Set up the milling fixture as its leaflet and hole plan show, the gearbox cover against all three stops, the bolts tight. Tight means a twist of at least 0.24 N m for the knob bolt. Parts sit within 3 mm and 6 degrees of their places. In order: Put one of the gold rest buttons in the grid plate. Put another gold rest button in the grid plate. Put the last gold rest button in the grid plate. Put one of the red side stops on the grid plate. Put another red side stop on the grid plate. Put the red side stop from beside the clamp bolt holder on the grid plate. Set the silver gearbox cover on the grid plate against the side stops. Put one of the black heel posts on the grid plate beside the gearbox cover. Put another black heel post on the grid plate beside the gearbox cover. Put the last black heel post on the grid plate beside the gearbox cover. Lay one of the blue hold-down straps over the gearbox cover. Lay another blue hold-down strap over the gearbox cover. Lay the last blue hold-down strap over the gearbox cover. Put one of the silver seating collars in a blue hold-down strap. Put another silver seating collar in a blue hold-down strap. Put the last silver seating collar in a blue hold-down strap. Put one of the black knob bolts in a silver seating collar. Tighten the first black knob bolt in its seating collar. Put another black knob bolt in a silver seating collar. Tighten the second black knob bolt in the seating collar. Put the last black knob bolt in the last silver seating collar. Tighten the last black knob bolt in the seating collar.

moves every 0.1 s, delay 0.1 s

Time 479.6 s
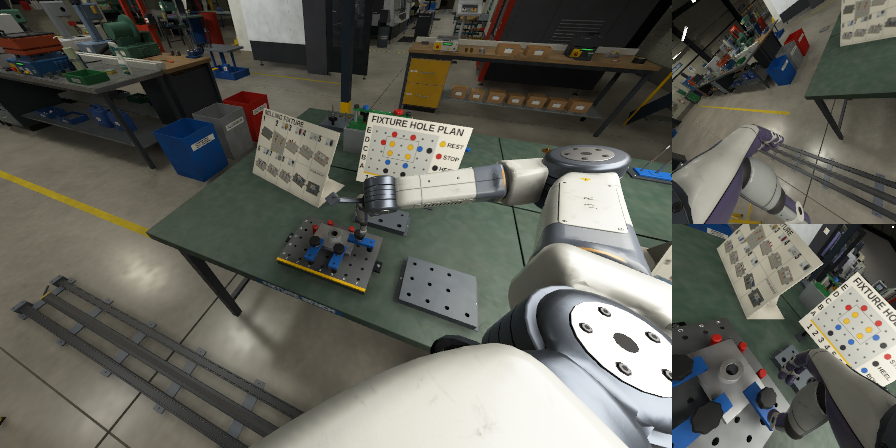C546 R518624368500600500499500600045t515517624i524577626m507577625r489540566l478539560e598556331 L356569254500600500548500412096t515512623i521394624m504394625r487393622l472396602e377571169 E472547

R500522500
R501520500
R500512500
hold
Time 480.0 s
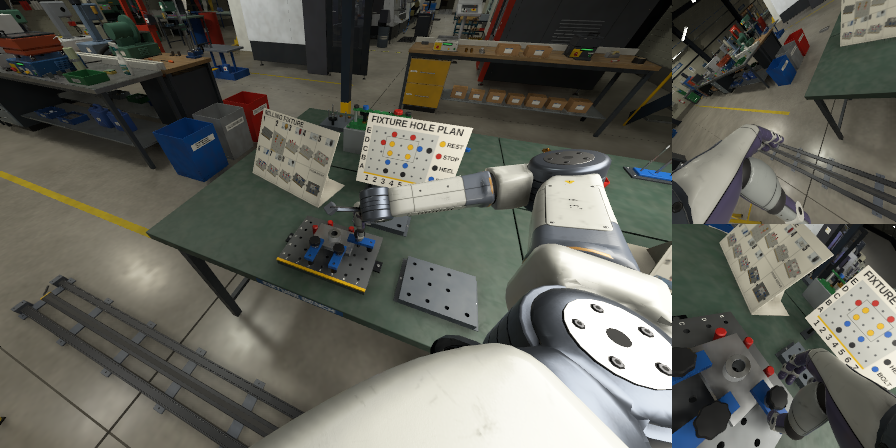C546 R517631368500600499498501600046t515517624i524577626m507577625r490540566l478539560e597558332 L356569254500600500548500412096t515512623i521394624m504394625r487393622l472396602e377571169 E472547

hold
R500500500
hold
R500502500t500501500i500499500m500499500
R500505500
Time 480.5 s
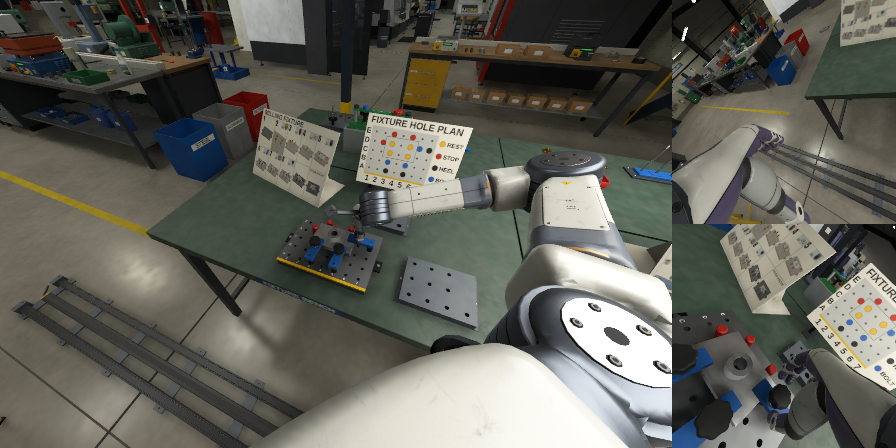C546 R517633368500600500498500600046t515517624i524577626m507577625r490540566l478539560e597558332 L356569254500600500548500412096t515512623i521394624m504394625r487393622l472396602e377571169 E472547

R500505500500494500500
R500503500500482500500
R501501500500472500500
R501500500500468500500
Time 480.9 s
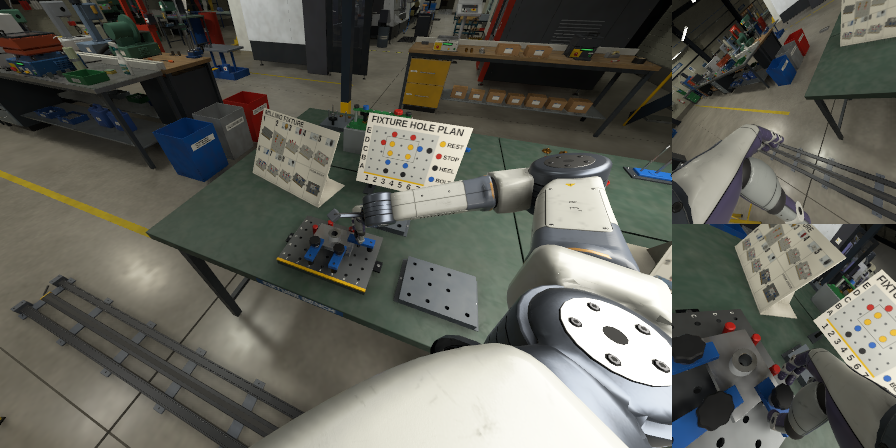C546 R517634368500600499484501599044t515517624i524576626m506576625r490540566l478539560e598559331 L356569254500600500548500412096t515512623i521394624m504394625r487393622l472396602e377571169 E472547

R501500500500473500500
R500499500e508495494
R499500500500495501500e501496499
hold
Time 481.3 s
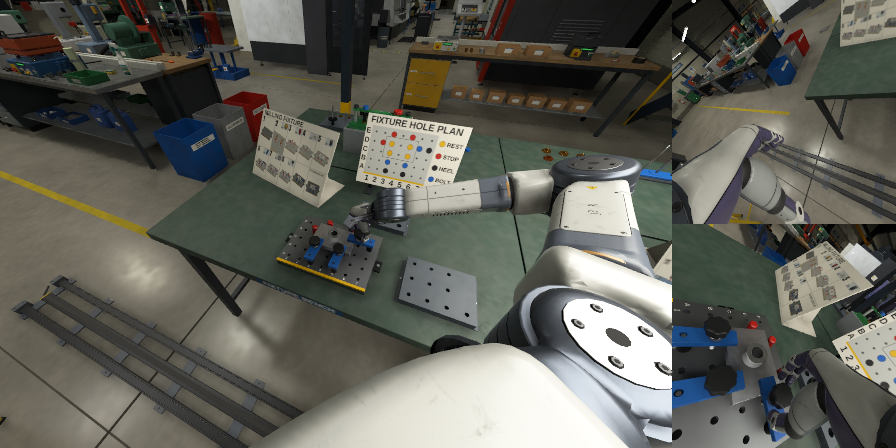C546 R517634368500600500457501590044t515517624i524576626m506576625r490540566l478539560e604557326 L356568254500600500548500412096t515512623i521394624m504394625r487393622l472396602e376571169 E472547

R500500500
Rt500504500i500495500m500495500
hold
Rt500504500i500495500
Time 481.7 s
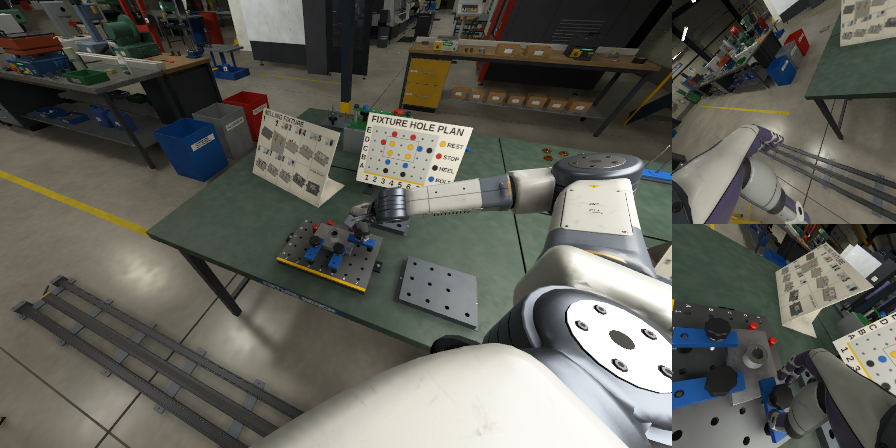C546 R517634368500600500456500590040t515519624i524574626m506574625r490540566l478539560e604556326 L356568254500600500548500412096t515512623i521394624m504394625r487393622l472396602e376571169 E472547

Rt500503500i500494500m500495500
Rt500503500i500495500
Rt500499500i500494500m500495500
Ri500494500m500495500
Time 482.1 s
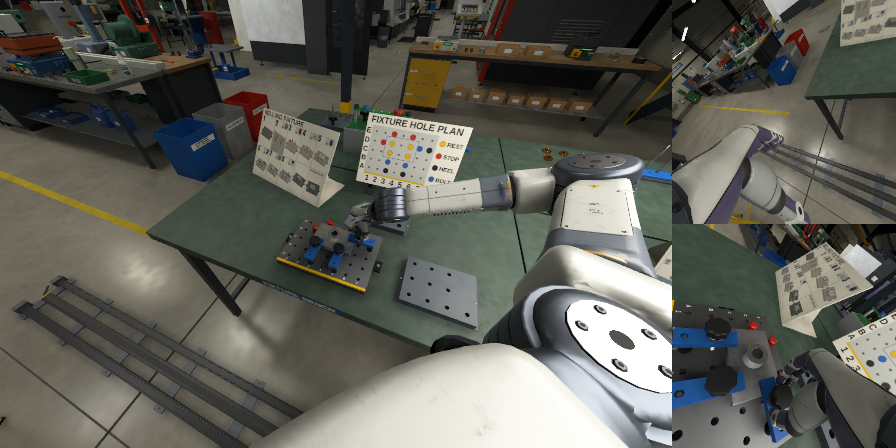C546 R517634368500600499457500590032t515521624i524567626m506569625r490540566l478539560e604556326 L356568254500600500548500412096t515512623i521394624m504394625r487393622l472396602e377571169 E472547

Ri500494500m500501500
Rt501514498i499494498m500495498r500500499l500500499
Rt502528493i498488495m499489495r500500497l501500497
Rt502529492i498487495m499487495
Rt502525493i498488496m499488496r500500497l501501497
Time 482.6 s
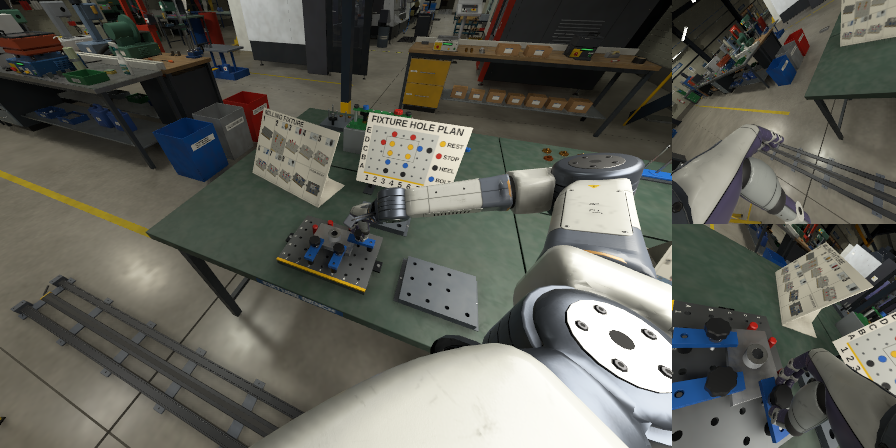C546 R517634368500600499457500590027t515523624i524564625m506567625r490540564l479539558e604556326 L356568254500600500548500412096t515512623i521394624m504394625r487393622l472396602e377571169 E472547

R500500500500501500500t502525492i498486495m500487495r500500497l501501497
R500500500500507500500
R500500500500514500500r499500497l500500498
R500500500500519500500r499500497l500500498
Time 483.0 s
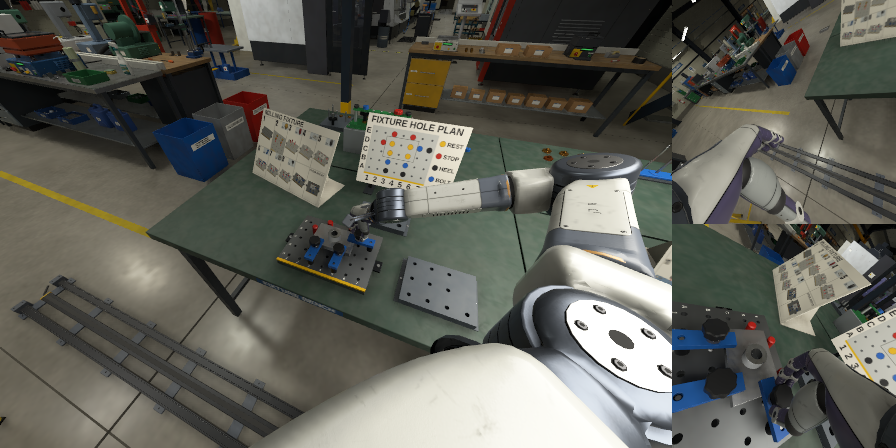C546 R517634368500600499461500592027t515524624i524564625m507567625r491540561l479540555e604556327 L356568254500600500548500412096t515512623i521394624m504394625r487393622l472396602e377571169 E472547

R501500500500520500500t504527492i497486496m499486495l500500498
R501500500500520500500t506530490i497485495m499483494r500501497l500501498
R502500500500520499500t509533488i497484494m498481492l500501498
R502500501500521499500t511535487i497484494m498480492
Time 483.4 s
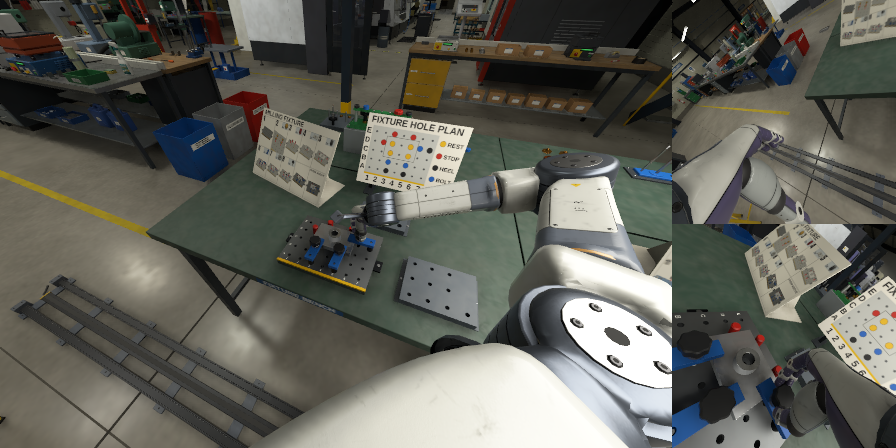C546 R517634368499600500485500599026t509524624i524562625m508568625r490541558l479540552e600558330 L356568254500600500548500412096t515512623i521394624m504394625r487393622l472396602e377571169 E472547

R503500500500520499500t513535487m498479491r500501499l500501499
R503500500500514500500t515535487m498479491
Rt517535487r500502499
Rt519535486m497478490
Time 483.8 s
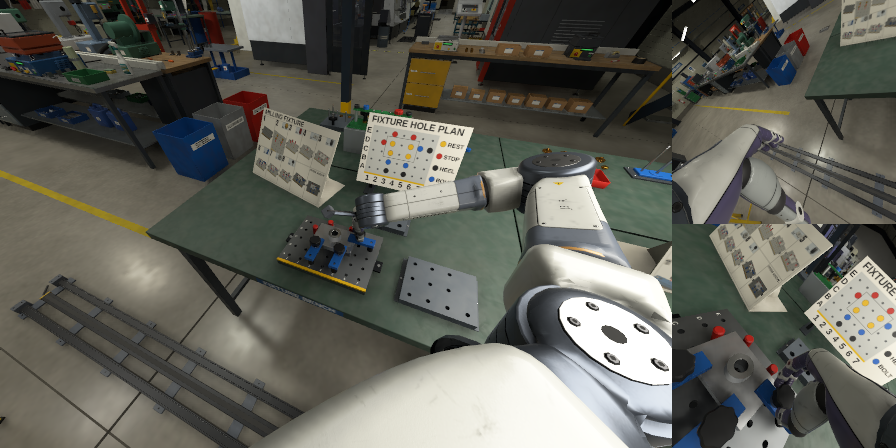C546 R517634368499600500506500600024t506525623i525560625m507568625r490542556l478542551e595560333 L356569254500600500548500412096t515512623i521394624m504394625r487393622l472396602e377571169 E472547

hold
Rt520535486
hold
Rt521535486i495485494
hold
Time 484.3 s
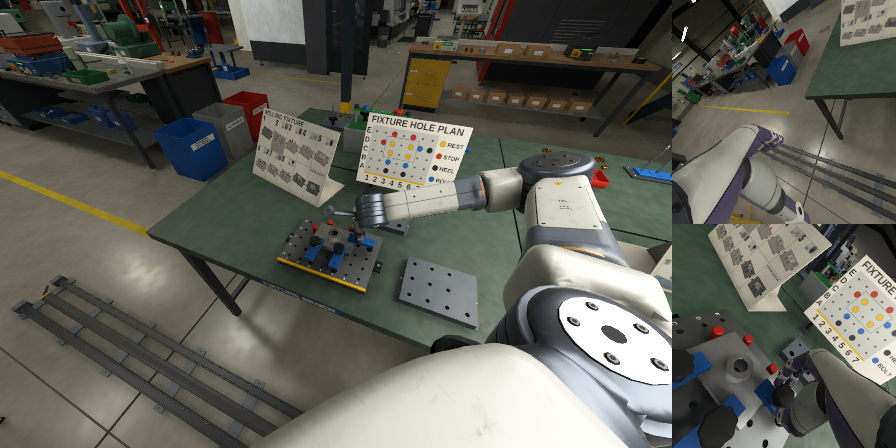C546 R517634368499600500505500600024t507525623i526561625m506568625r490543556l478542551e595560333 L356568254500600500548500412096t515512623i521394624m504394625r487393622l472396602e377571169 E472547

hold
Rt509532487
R505499497499502499500t491513494i498489495m500484493
Rt490507498i498486495m500483493
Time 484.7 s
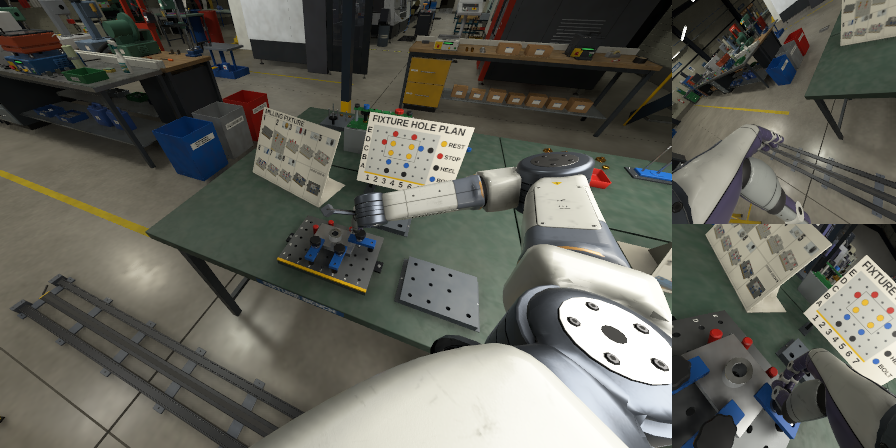C547 R517634369499600500507500600000t530552614i522556623m505562624r490543556l478542551e595559332 L356569253500600500548499412096t515512623i521394624m504394625r487393622l472396602e377571167 E472547

Rt490507498m500483493
Rt490508498i499485495m500482493
Rt490509497i499483494m500480492
Ri498482493m499480491
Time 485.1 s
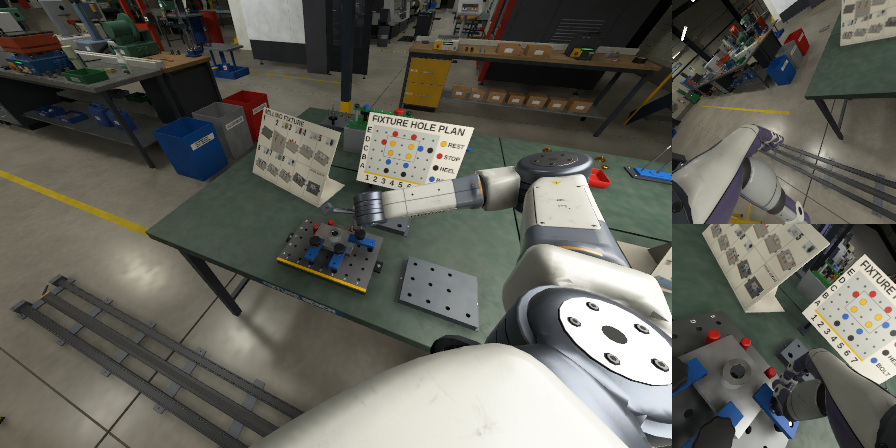C546 R517634369499600500508500600000t530553615i523557625m506561625r490543556l478542551e595559333 L356569254500600500548500412096t515512623i521394624m504394625r487393622l472396602e377571168 E472547

Rt490511495i497481493m498479490
Rt490512494i496480492m496479489
Rt490512494
Rt488515493m504482491
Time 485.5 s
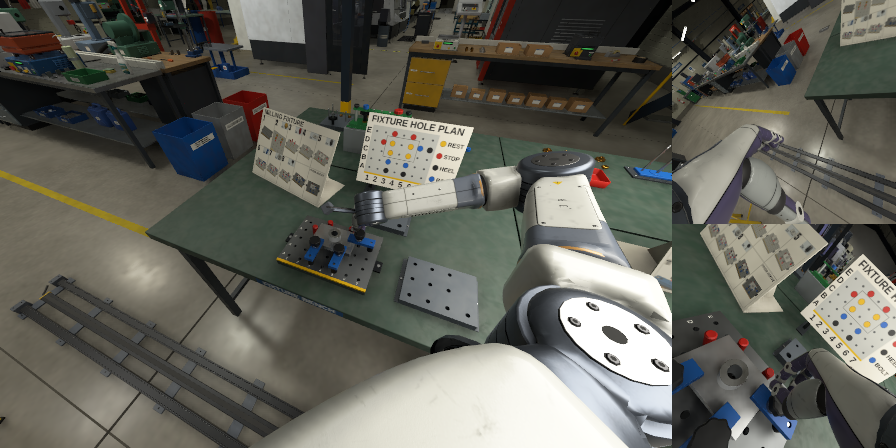C546 R517633370499600501508499600000t533551617i529556626m501557625r490543556l478542551e595559332 L356569254500600500548500412096t515512623i521394624m504394625r487393622l472396602e377571168 E472547

Rm502481490
Rt487516492m500480490
R499503490t487517492i490480492
Rm496479490
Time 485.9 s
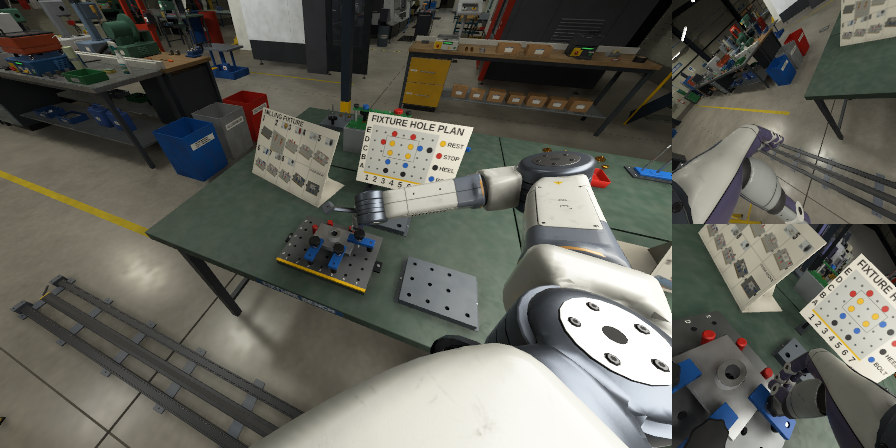C546 R517633370499600501509499600000t534551617i529555626m507558626r490543556l478542551e595559332 L356568254500600500548500412096t515512623i521394624m504394625r487393622l472396602e377571168 E472547

Rt488517491
Rt489517491i492478491
Rt489518490i493478490m499478488
Rm498478488
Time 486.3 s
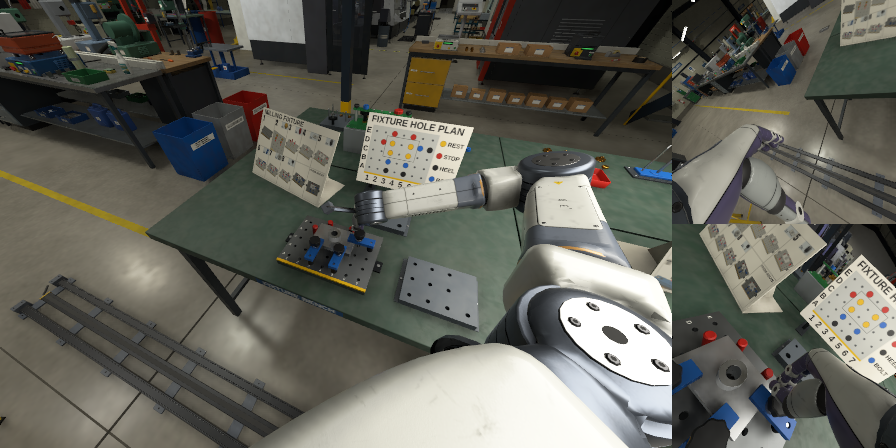C546 R517633370499600501508499600000t532551618i526555627m507558627r490543556l478542551e595559332 L356568254500600500548500412096t515512623i521394624m504394625r487393622l472396602e377571168 E472547

hold
hold
Ri495478490
hold
Rt489517491
hold
hold
hold
Rt489518490
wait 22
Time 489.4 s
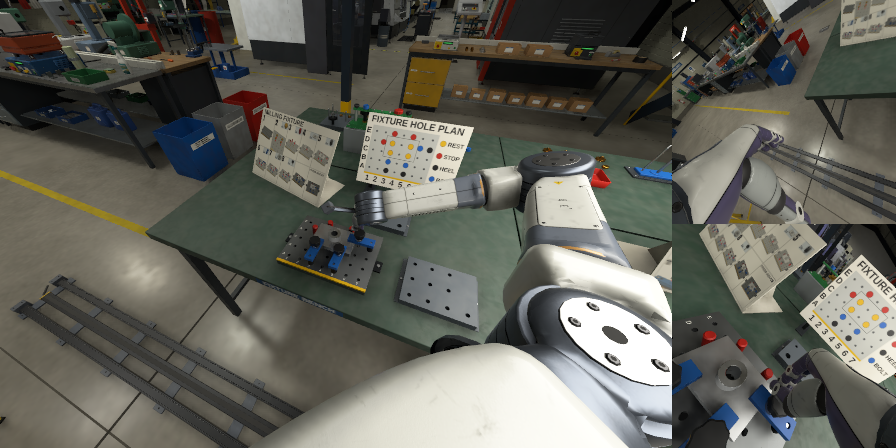C546 R517633370499600501508499600000t532552618i524555627m507557626r490543556l478542551e595559332 L356568254500600500548500412096t515512623i521394624m504394625r487393622l472396602e377571168 E472547

hold
hold
R500504490498507500500e492499505
R500504490498513500500
R500504490498512499500
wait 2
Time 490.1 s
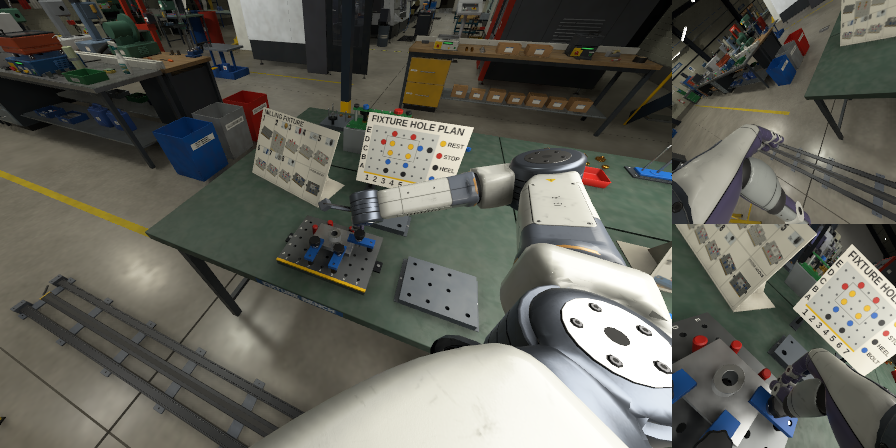C546 R517633370500600501521499598000t531552618i524554627m507557627r490543556l478542551e591559334 L356568253500600500548500412096t515512623i521394624m504394625r487393622l472396602e377571168 E472547

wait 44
Rt492517490i495479490m498479489
Rt489505497i497490495m499489493r500499502l500499501
Rt491476506i501512500m500511499r500499504l501498505
Rt488461507i502523500m500526500r500497507
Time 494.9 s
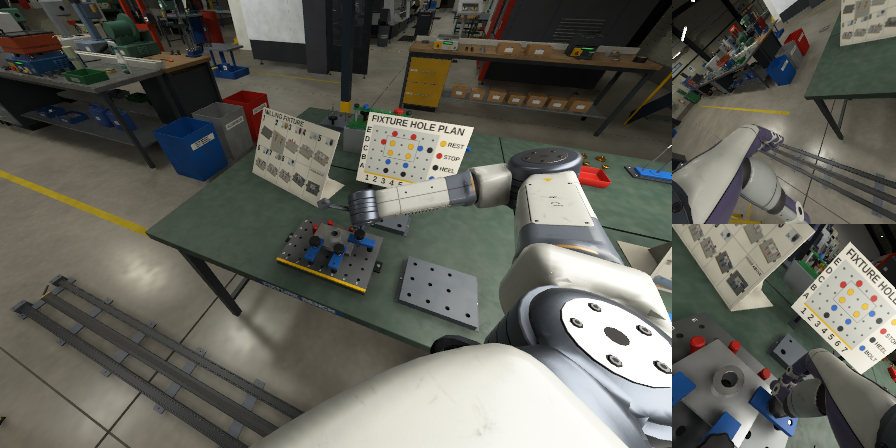C546 R517633370500600501521499598000t530552618i523555626m507558626r490542557l478541552e591559334 L356568254500600500548500412096t515512623i521394624m504394625r487393622l472396602e377571168 E472547

Rt488459507i502526500m500524499r500498508l501498507
Rt486452505i500519499m499518499l500499504
Rt487475498i499510499m500506499r500500502l500500503
Rt494493499r500500501
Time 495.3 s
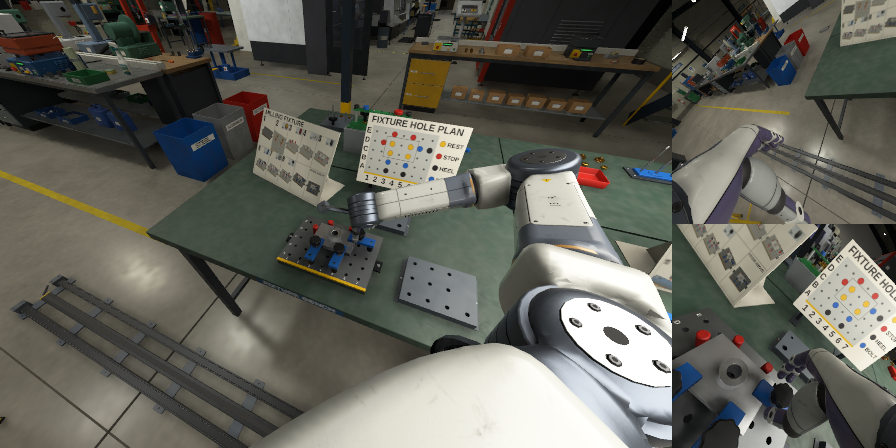C546 R517634369500600500521500598059t518508624i524581626m506584625r490540565l479539559e591559336 L356568254500600500548500412096t515512623i521394624m504394625r487393622l472396602e376571169 E472547

R500498500t499504500
R502486498
R506472496t501504501
R519461492
